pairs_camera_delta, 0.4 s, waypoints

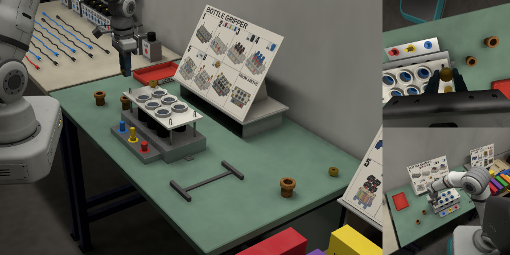R -221 -191 1749, -1 87 50, -46 -44 77, 28. Base. Camera 1731, 1 -87 -50

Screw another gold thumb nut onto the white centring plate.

position x=+11 y=+6 z=-3 rotation rx=+0.1 ry=-10.6 rz=-6.1 grip=-28 | base forward=+0 left=+0 turn_left=+0.0
